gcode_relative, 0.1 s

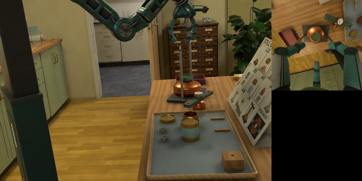R 578 -108 269, -1 0 -100, -99 -10 0, 75, tips 0 -46 152, 40 23 152, -40 23 152. Base. Camera -284 -1184 484, 46 83 -30, 86 -50 -9

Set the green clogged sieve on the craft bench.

G91 G1 X0.3 Y0.5 Z-20.1 A0.0 B0.0 C0.0 S76.2
